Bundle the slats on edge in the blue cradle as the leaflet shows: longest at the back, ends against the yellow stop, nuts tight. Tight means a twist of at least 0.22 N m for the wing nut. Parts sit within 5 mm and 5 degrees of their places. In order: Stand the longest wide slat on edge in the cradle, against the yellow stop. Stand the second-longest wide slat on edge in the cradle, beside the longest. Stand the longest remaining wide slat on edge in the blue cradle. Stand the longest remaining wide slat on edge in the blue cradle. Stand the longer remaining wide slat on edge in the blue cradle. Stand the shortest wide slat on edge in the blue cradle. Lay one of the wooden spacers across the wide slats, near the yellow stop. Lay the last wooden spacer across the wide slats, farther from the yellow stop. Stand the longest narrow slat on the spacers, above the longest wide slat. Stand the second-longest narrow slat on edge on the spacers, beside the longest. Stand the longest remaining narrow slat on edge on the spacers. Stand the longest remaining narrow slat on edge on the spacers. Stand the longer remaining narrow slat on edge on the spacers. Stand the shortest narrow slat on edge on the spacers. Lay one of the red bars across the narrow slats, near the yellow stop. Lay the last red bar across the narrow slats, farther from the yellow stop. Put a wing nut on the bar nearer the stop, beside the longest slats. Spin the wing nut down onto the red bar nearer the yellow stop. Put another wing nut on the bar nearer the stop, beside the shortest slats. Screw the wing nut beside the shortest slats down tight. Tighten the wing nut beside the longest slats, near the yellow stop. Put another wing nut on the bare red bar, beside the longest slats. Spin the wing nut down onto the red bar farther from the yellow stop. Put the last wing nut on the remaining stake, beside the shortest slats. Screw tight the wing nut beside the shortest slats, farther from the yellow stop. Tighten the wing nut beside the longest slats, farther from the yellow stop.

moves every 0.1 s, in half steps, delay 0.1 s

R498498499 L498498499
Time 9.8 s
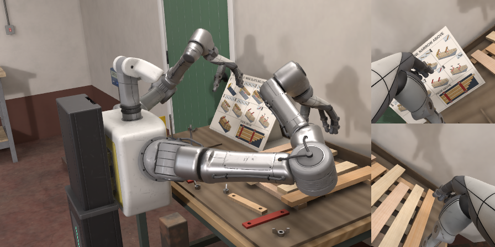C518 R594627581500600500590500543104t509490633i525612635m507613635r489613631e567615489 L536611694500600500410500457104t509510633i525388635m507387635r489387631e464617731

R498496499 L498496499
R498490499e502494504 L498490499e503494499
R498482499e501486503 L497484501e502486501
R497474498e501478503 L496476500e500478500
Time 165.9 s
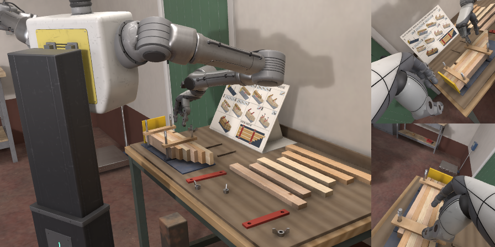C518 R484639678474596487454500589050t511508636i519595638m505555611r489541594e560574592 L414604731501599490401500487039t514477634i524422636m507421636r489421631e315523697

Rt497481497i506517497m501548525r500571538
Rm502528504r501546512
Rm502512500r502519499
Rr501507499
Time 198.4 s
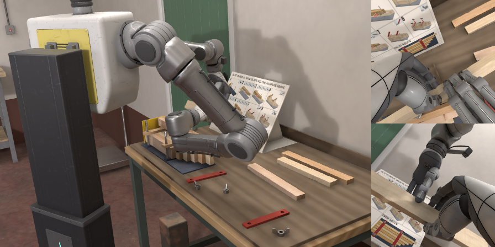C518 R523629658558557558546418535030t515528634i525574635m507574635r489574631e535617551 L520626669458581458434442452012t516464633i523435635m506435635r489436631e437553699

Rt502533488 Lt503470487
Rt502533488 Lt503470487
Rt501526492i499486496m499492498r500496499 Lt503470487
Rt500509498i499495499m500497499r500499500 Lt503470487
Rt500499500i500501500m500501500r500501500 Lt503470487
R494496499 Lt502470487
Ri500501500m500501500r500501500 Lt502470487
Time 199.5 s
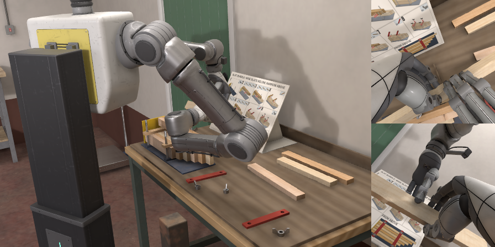C518 R522628657558557558546418535037t514524634i525577635m507577635r489577632e534617550 L520626669458581458435441452012t516464633i525435635m507435635r489435631e437553699

R503470443499500502500i500501500m500501500 L483492516t502470487
R532470426498500503500t500500499i500499500e538454432 L467486534501500498500t502470487r500504499
R559470412498500503500t500501500e555424412 L453486546503500495500t502470487e452486539
R574472407497502505500e557402401 L442492548506502490500t502470487
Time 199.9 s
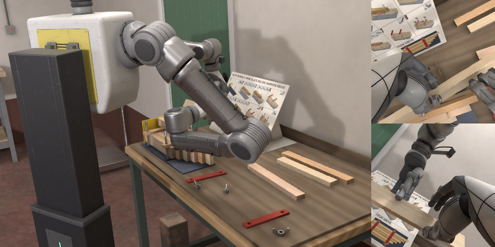C518 R525622644557559557547420536041t514522634i525579635m507579635r489579632e541608536 L516625674459581459434443452012t516464634i525435635m507435635r489436631e431551704

R584476406495502508500m499499500e552382401 L420504545513506480500t502470487
R591484410494504510500e549368406 L398518540520508468500t502470487r500505498
R599498425489504514500e543362423 L379528536525510459500t502470487
R605514441486504519500e534364446 L373530534526510455500t502470487
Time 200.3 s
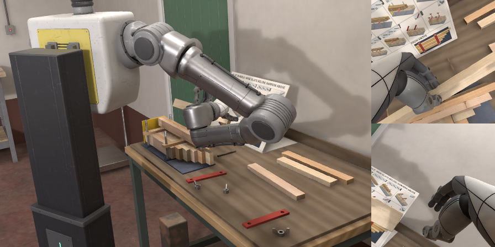C518 R544619625553565554553425539040t514522634i525579635m506578635r489579632e551581516 L500627683473592471423461449012t516464633i525435635m507435635r489436631e405553717

R612536464481506526500e530382474 L379532531524510458500t502470487r500504499
R614554484479508530500e525414497 L396530527520508463500t502470487m500509497
R614566498477508533500e522442514 L425524519514506473500t502470487
R613570504476508535500 L452516513509504482500t502470487r500505498
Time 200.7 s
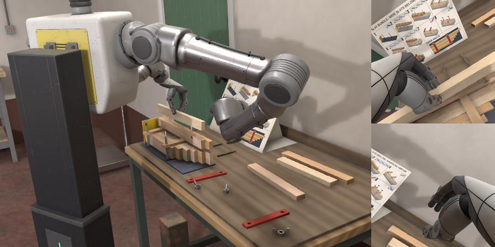C518 R567628619540581542568442546040t514522634i525578635m506578635r489579632e557561513 L477633690500599488413494450012t516464634i525435635m507435635r489436631e373564719

R613570507476508535500 L477508507t502470487
R613570507476506535500 Lt502471488m499508496
R611570508476506535500 Lt501472488i497517493r500504499
R608570508476506535500e526504561 Lt501473489
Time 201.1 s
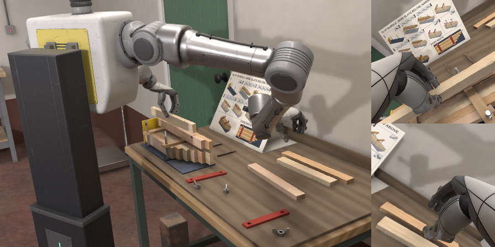C518 R590644619519595526581470551040t514522634i525578635m506578635r489579632e560559519 L474635692505599491413500451012t516464634i525436635m507435635r489436631e368566718

R601566508479506534500e528506572 Lt501473489
R591558509482506529500 Lt501472488
R561548507487504518500 Lt501471488
R529536506493502507500 Lt501471488r500504498
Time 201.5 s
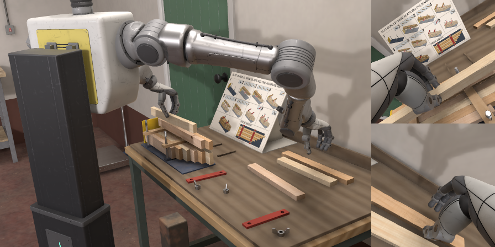C518 R609658620497599512587497549040t514522634i525578635m506578635r489579632e565560533 L474635692505599491413500451012t516464634i525435635m507436635r489436631e368566718

R508520503 Lt501471488i498518493
R499506502 Lt501471488
Lt501471488
Lt501471488
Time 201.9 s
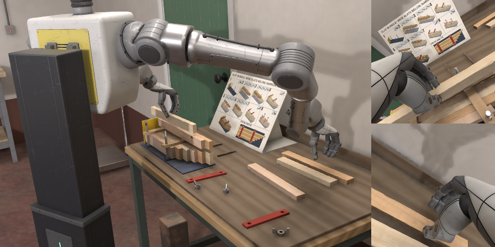C518 R612662621495599510587500549040t514522634i525578635m506578635r489579632e565562535 L474635692505599491413500451012t516464634i526436635m507435635r489436631e368566718

Lt501472488i497517493r500504499
Lt501472488m500508497
R497508498 L499504502502502501500t501473489
R497524498 L500518504502504501500t501473489
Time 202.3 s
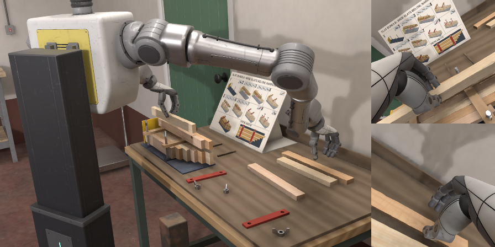C518 R612663621495599510587499549040t514522634i525578635m506578635r489579632e565563535 L474635692505599491413500451012t516464634i526436635m507435635r489435631e368566718

R496536500497500501500 L501532506502504501500t501473489i496516494
R496536500 L500540507t501474489m499507497
R496530500 L499538506500502500500t501474490i497516494
R497524498 L497528508t501474490
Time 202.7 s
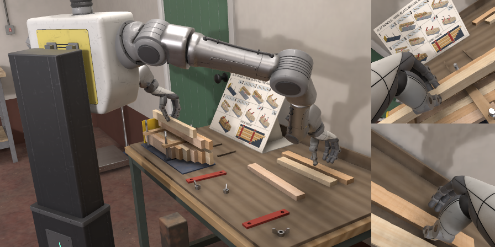C518 R611670621495599508587501549040t514522634i525578635m506578635r489579632e564569537 L475642693504600492411499453013t516464634i524435635m507435635r489436631e369571717

R497518498 L499518506t501473489m500508497
R497516498 L500510507t501473489i498517493
R498512499 L499506506503500492500t501474489
L493504503510500480500t500474490i498516494m499507497
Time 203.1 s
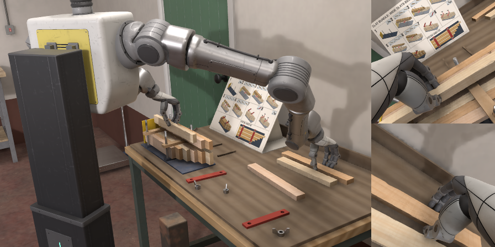C518 R611674620495600508587501549039t514523634i525578635m506578635r489579632e563572538 L475646695504600492411500454013t516464634i525436635m507436635r489436631e368573716

R496500500 L490506501515498472500t500474490i498515494
L490506501517498468500t500474490m499506497
L490506501517500468500t500474490
L492508502517500468500t500474490i497515494
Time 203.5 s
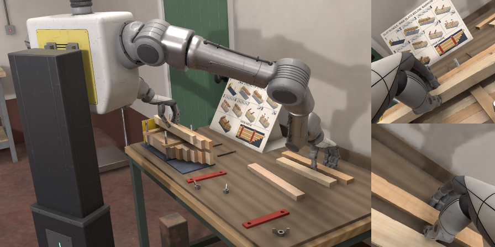C518 R611675620495600509587500549039t514523634i525578635m506578635r489579632e563573538 L474647694522597501413521455013t516465634i526436635m506436635r489436631e357586708

L494508501513500475500t501473489
R499498502 Lt501471488i497516493
Lt501470488i497517493m500507497
L501500506502498497500t501469487r500504499
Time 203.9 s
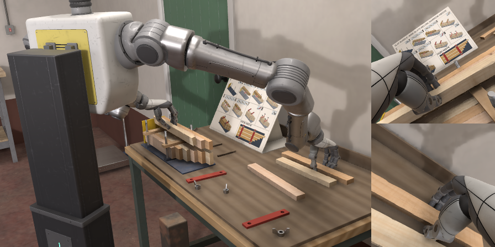C518 R611675620495599509587500549039t514523634i525578635m506578635r489579632e563573538 L474648694534594508416534457013t516465633i525436635m506436635r489436631e352593703

Lt501469487i497518493
Lt501469487r500505498
L500500507t501469487m499508496
Lt501469487
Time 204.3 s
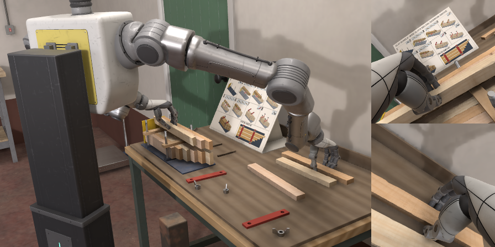C518 R611675620495599509587500549039t514523634i525578635m506578635r489579632e563573538 L474648694535593508417535457013t516465633i525436635m507436635r489436632e351593703

Lt501470488i497517493
R500498500 Lt501471488m500507497
Lt501471488
Lt500471488i499516493
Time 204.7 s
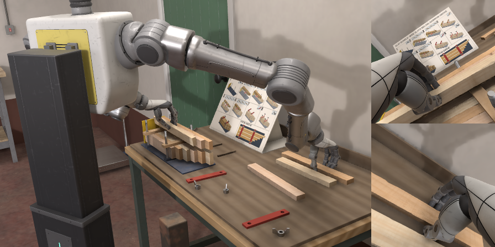C518 R612675620495599509587500549039t514523634i525578635m506578635r489579632e563573538 L474648694535593508417535457013t516465634i523436635m506436635r489436631e351593703

Lt500471488
Lt500471488
Lt500471488
Rt500502500i500498500m500498500r500498500 Lt500477492i498512495m500505497r500503499
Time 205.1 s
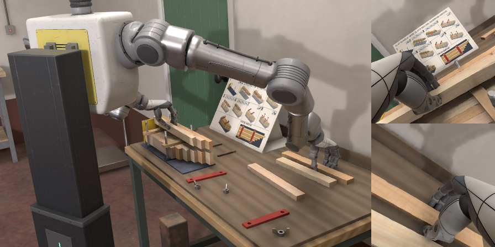C518 R612675620495599509587500549039t514523634i525578635m506578635r489579632e563573538 L474648694535593508417535457013t516465633i525436635m507436635r489436631e351593703

Rt501505500i500495500m500495500r500494500 Lt500492498i499504499m500502499r500501500
R497500501i500495500 Lt500501500i500499500m500499500r500499500
Rt501505500i500495500m500495500r500494500 L500496504
Rt500506499i500497499m500499499r500497500 Li500499500m500499500r500499500
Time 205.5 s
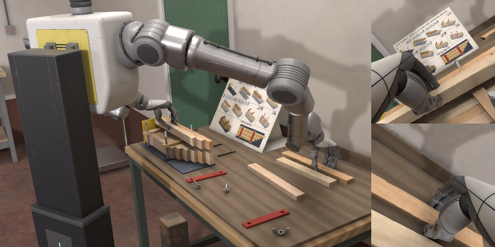C518 R612675621495600509587500549033t514525634i525575636m506575635r489575632e563573538 L474648695535593509417535457016t516467634i524435635m507435635r489435632e351594703

R497498498t502519495i499491497m500496498r500497499 Lt500499500i500499500m500499500r500499500
Rt503532489i498485495m500493497r500495499 L497496501t500502500i500497500m500497500r500497500
R496496500t504535488i498483495m500491497r500494498 L495488497t499506500i500493500m500492500r500491500e502486508
R497492501t503534488i498482495m500490497 L493480496t498511500i500490500m500489500r500489500e502480513
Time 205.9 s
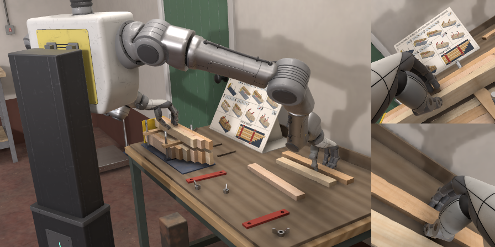C518 R612675620495600508587500549030t515527634i525574635m506574635r489574632e563573538 L474647695535593509417536457020t515469634i525433635m507433635r488433632e351593703

R497474501t503533488 L495464497t498511500i500488500m500488500r500488500e502476515
R494452501501500498500t503533488 L500452496498500503500t498511500i500488500m500488500r500488500
R476436509503498495500t503533488e508458484 L522450490494498510500t499509500i500489500m500489500r500489500
R453436515506498490500t503533488e501468475 L544456482487496520500t499505500
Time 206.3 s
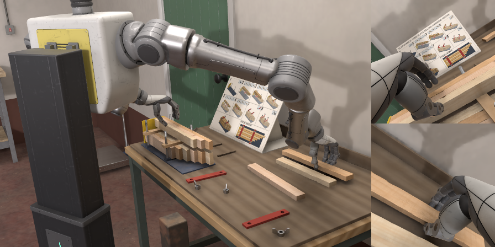C518 R611669621496600509587499549030t515527634i524574635m506574635r489574631e564567535 L474640694534594508417534456047t513481634i525419635m507418635r488418632e355587708

R425438526512496484500t503533488i499481494e495488471 L565462475482496529500
R402442536515496479500t503533488 L574466468479494534500
R388442544516496477500t503533488 L577466468478492536500
R383442545518496476500t503533488i498482494 L577466468478492536500e643430516
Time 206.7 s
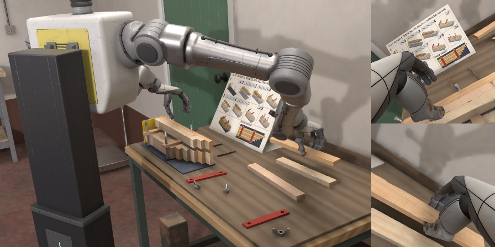C518 R595656627508598517585484550030t515527634i525573635m506574635r489574631e562567529 L488633689514599496414510450056t513485634i525414635m507413635r488413632e381575715

R381444544518494476500t503533488e489540503 L576466469478494536500e639426504
R381448544519494474500t503533488e489552514 L577466468475494536500e636430490
R380452545520494472500t503533488e484568525 L577468468476492535500
R381454548520494472500t503533488e478582536 L576468469478492536500
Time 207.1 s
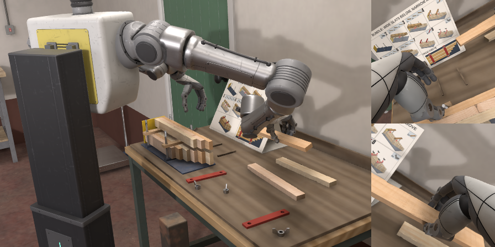C518 R572645637525592530578462550030t515527634i525573635m506574635r489574631e560577531 L503627681489597478418479446056t513485634i525414635m507413635r488413632e409561714

R379458547521494470500t503533488e470590545 L573470470479494534500
R377464546522494469500t503533488e462596554 L567472471481494531500
R374466547522494469500t503533488e455598564 L555476475484494525500
R376470548522494469500t503533488e451596571 L543480480487496518500
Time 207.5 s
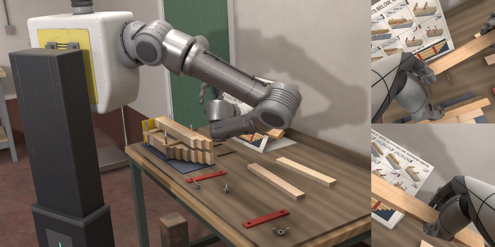C518 R549636647543579544566440545030t515527634i525573635m506574635r489574631e552596541 L518621675468587463429452448056t513485634i525414635m507413635r488413632e431553704

R382472547522494469500t503533488e447584573 L528486485491496511500
R392474541520494472500t503533488e450570570 L515492491496498507500
R417480531514496478500t503533488e461548556 L505494496
R445488520509496485500t503533488e474528538 L501498498500500500500
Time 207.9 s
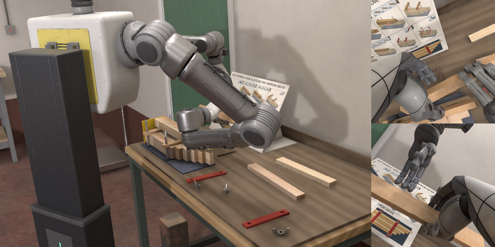C518 R527630656556562555550422538030t515527634i525573635m506574635r489574631e542611554 L523619672461582457435443450056t513485634i525414635m507413635r488413632e438552699

R472492511t503533488
R489498503t503533488
Rt503533488
Rt503533488
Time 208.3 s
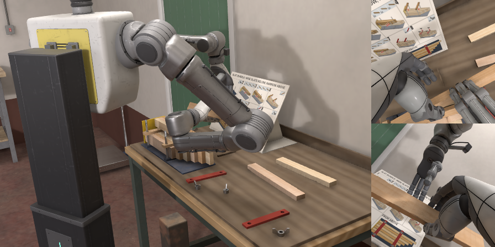C518 R523629658558557558545418536030t515527634i525573635m506574635r489574631e541612556 L524618672461582457435443450056t513485634i525414635m507413635r488413632e438552699

Rt502533488
Rt502533488
R496496500t502533488
R496498500t502533488
R496498500t502533488
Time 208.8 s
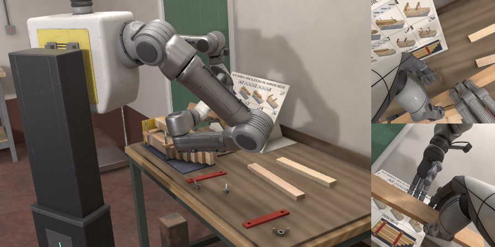C518 R522629658558558558545418536030t515527634i525573635m506574635r489574631e540612556 L524619672461582457435443450056t513485634i525414635m507413635r488413632e438552699

Rt502533488
Rt502533488
Rt502533488
Rt502533488 L489508495499500502500t501496500i500503500m499504500r500504500
Rt502533488 L480526490t501492500i500507500m499507500r500507500
Rt502533488 L473536486497500501500t502489500i500510500m500510500r500510500
Rt502533488 L476532485497500501500t502489500i500511500m500511500r500511500
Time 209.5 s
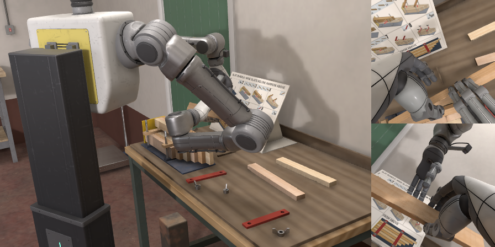C518 R522629658558558558545418536030t515527634i525573635m506574635r489574631e540612556 L522622671461581457435442450046t514480634i525418635m506418635r488418632e436555700

Rt502533488 L481522488t502490500i500511500m500511500r500511500
Rt502533488 Lt501491500i500511500m500511500r500511500
Rt502533488 Lt501491500m500510500r500506500
Rt502533488 Lt501495500i500505500m500505500r500506500
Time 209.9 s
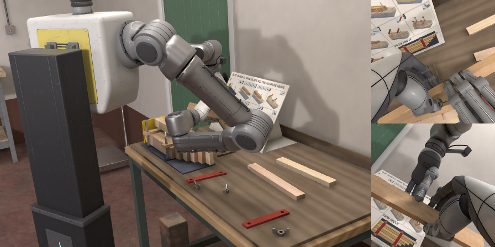C518 R522629658558558558545418536030t515527634i525573635m506574635r489574631e540612556 L519626669460580456436441451021t516468634i525432636m506431635r488431632e435557700

Rt502533488 Li500501500m500501500r500504500
Rt502533488 Lt500496499i500504499m500503499r500506500
Rt502533488 Lt501483494i499511496m500506497r500504499
Rt502533488 Lt503471488i498517493m500510496r500506498
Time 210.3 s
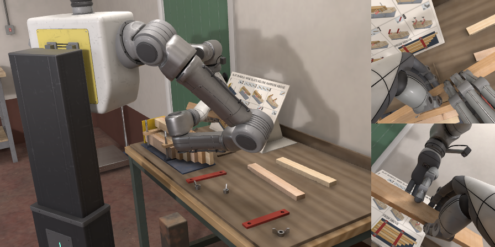C518 R522629658558558558545418536030t515527634i525573635m506574635r489574631e540612556 L519626669460580456435441451015t516465634i525434636m506434636r488435632e435557700

Rt502533488 Lt503469486i497518493m500510496r500507497
Rt502533488 Lt503469486i497518493m499510496r500506498
Rt502533488 Lt503469486m499510496
Rt502533488 Lt503469487
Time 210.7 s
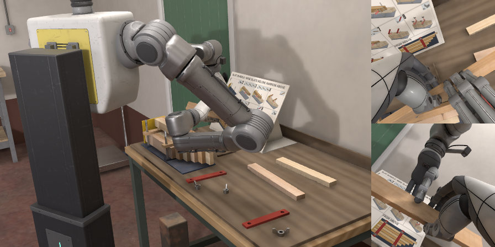C518 R522629658558558558545418536030t515527634i525573635m506574635r489574631e540612556 L519626669460580456435441451012t516464634i524435635m506435635r488436632e435557700

Rt502533488 Lt503469487
Rt502533488 Lt503470487
Rt502533488 Lt503472488i498517494m500509496
Rt500517496i499491498m500495499r500497499 Lt502473489i499516494
R494496499t500501500i500499500m500499500r500499500 Lt502474490m500508497
Rt500499500i500501500m500501500r500501500 Lt502475491i499515495
R495496497r500501500 Lt502476491i498513495m499507497
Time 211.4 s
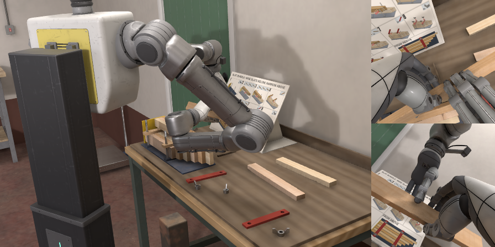C518 R522628658558558558545418536033t514525635i525574635m506574635r489574632e540612556 L519626669460580456435441451013t516464634i526436635m507436635r488436632e435557700

Rt500500499i500501500m500501500r500502500 Lt501478491r501505498
R495496497i500501500m500501500r500502500 Lt501479492i498511496m499506497
R490490489t500497500i500504500m500504500r500504500 Lt501480493r500504498
R481478470 Lt502474490i498513495m500507497
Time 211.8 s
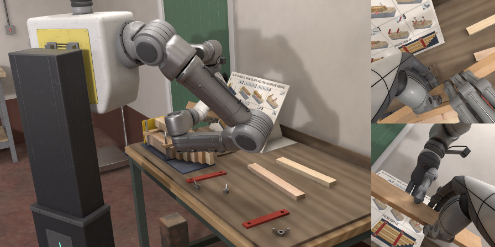C518 R521628657558558558545418536036t514524634i525576635m507576635r489577632e540613556 L519626669460580456435441451013t516465634i525436635m506436635r489437632e435557700

R494480449497502505500i500502500m500502500e509488466 L488496509t502471488i497515494m500508497
R524494430491504515500e524470439 L474488526t503471488i497516494
R556510417485508524500e537446414 L458486542502500497500t502471488
R576522408482510529500t500501500e543424397 L443488547504502493500t502471488
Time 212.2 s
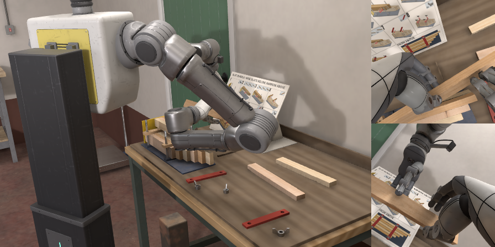C518 R526627643553567553554426539040t514522634i525578635m507578635r489579632e544607543 L515625674461581456435442451013t516464634i524435635m506436635r488437631e430556704

R585530405480510532500e545402394 L421498547511504483500t502472488
R587534401479510534500e542386399 L398512543520508472500t502473489
R585538405480512537500e537376410 L377524539525510464500t502474490
R583546408477512537500e530372429 L366528537525512459500t501475490i498516493
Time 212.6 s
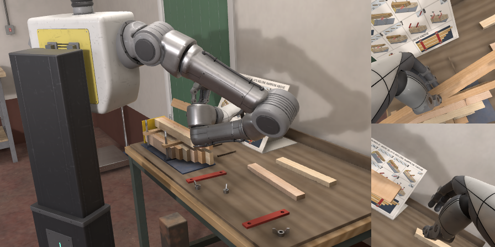C518 R544635623536585539573448544039t514523634i525578635m507578635r489579632e553584522 L496627684475592470424462448013t516464633i524435636m506436635r488437631e405558716

R583560412475512541500e526374448 L366528534524512461500t501475491i499516494m500507497
R582570417474514542500e518392467 L376528533523510463500t501476491i499515494r501503499
R579574422475514541500e513414482 L399526527519508469500t501475490
R572574429476512539500 L428518517514508478500t501475491
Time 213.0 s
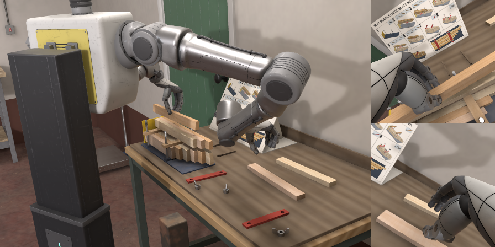C518 R560651605511597520588481544039t514523634i525578635m507578635r489579632e557561513 L472633691500599487414493450013t516464634i525436635m507436635r489436631e368568718

R557564446481510531500 L459512510507504488500t501476491i498514495
R534552467488506519500 L483506504t501475491
R515534483493502507500 L496500502500500500500t501475491
Lt501475491
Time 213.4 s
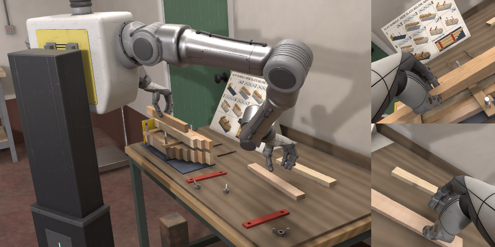C518 R568662597496599510592500540039t514523634i525578635m507578635r489579632e558557513 L468634693505599491413500451013t516464634i526436635m507436635r489436631e360570716

R497500498 L496498500t501476491
Lt501477491i497513495
Lt501478492
R498508499 L499506502498502499500t501478492m500506497
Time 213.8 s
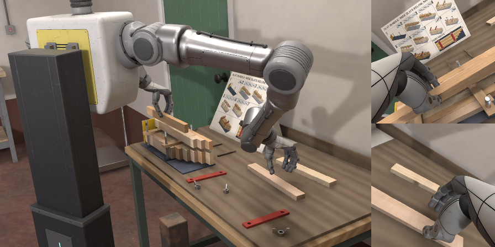C518 R568663597496599509591500540039t514523634i525578635m507578635r489579632e558558513 L467634693505599491413499451013t516464634i524435635m507436635r489436631e360570716

R498524499 L502518504498506499500t501476491m500507497
R498534499 L503532507498508499500t501475491i499514495
R496534500 L500542507499504497500t501475490i499515494m499507497
R496530500 L497542508t501475490
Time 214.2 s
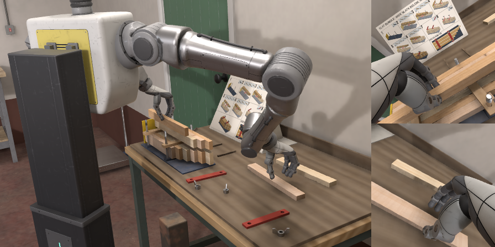C518 R568669596496599509591500540039t514523634i525578635m507578635r489579632e557563514 L468641694505599489411499455013t516464634i525436635m507436635r489436631e360573715

R496522500 L497530508t501475490
R498518499 L499520506t501475490i497514495
R498518499e501514510 L502512508t501475490
R498514499 L500508507504500493500t501475490
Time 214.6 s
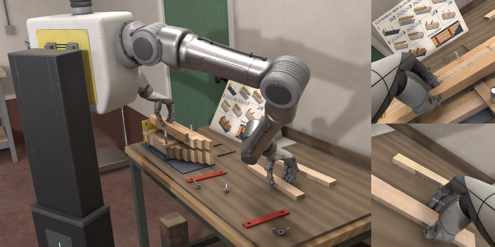C518 R568674596496599509591500540039t514523634i525578635m507578635r489579632e556567514 L469646696505599489411500455013t516464634i525435635m506436635r489436631e359577713

L494506501509500482500t501475490i498515494
L489506498514500473500t502474490
L488504500516500470500t502473490
R497498501 L489506498517498468500t502473489
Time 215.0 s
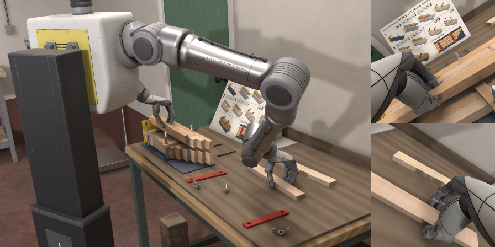C518 R568675596496599510591500540039t514523634i525578635m507578635r489579632e556568515 L468647695520598497412517456013t516464634i524436635m506436635r489436631e351586707

L491508499517498468500t502473490m500508497
L493508500514500473500t502473490e461554450
Lt502473489i498515494e481526474
Lt502473489
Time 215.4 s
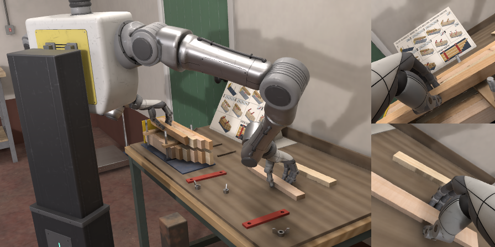C518 R568675596496599510591500540039t514523634i525578635m507578635r489579632e556568515 L467648695536593506416535458013t516464634i524436635m507436636r489436632e343595698

Lt501474490i498514494m500507496
Lt501474490
Lt502473490i499515494
Lt502470488i499516494m499508497r499504498
R500498500 Lt502469487i498517493
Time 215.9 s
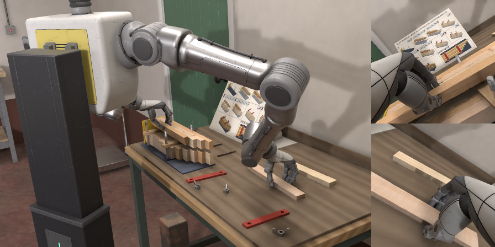C518 R568675597496599510591500540039t514523634i525578635m507578635r489579632e556568515 L468648695536593506416535458013t516465634i525436635m507436635r489436631e343596698

Lt502469487
Lt502469487
R500498500 Lt502469487
Lt502470487
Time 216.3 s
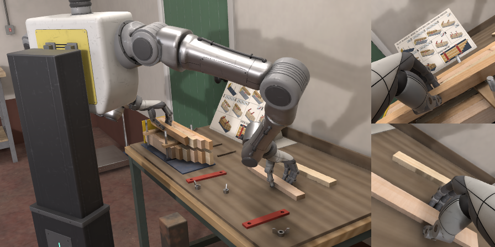C518 R568675596496599509591500540039t514523634i525578635m507578635r489579632e556568515 L468648695536593506416535458013t516465634i525436635m507436635r488436631e343596698

Rt500502500i500499500m500498500r500498500 Lt501477492i498512496m500506498r500502499
R497500501t501505500i500495500m500495500r500494500 Lt500492498i499504499m500502499r500501500
Rt501505500 L501500506t500501500i500499500m500499500r500499500
Rt501505500i500495500m500495500r500494500
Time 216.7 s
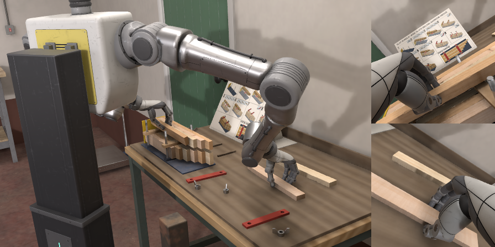C518 R568675597496599510591500540034t514525634i525575635m507575635r489575632e556568515 L468648695536593506416535458015t516466634i524435636m507436635r488436631e343596698

Rt500506499i499498500m500499500r500499499 L500498504i500499500m500499500r500499500
Rt502519495i499491498m500496498r500497499 Lt500499499m500498500r500499500
Rt503532489i498485495m500493497r500495499 L497494498t500501499i500497499m500496500r500497500
Rt504534487i498482494m500491496r500495499 L493484496t499506500i500493500m500492500r500492500
